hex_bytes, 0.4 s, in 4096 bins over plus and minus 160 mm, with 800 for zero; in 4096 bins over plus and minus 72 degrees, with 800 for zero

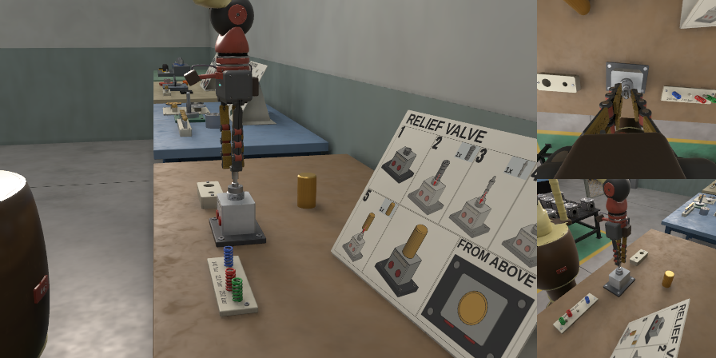R -68 243 1001, 0 100 1, 33 1 -95, 18. Camera 1250, 0 27 96, 100 0 0

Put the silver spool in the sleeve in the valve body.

80280390A800800800ED1
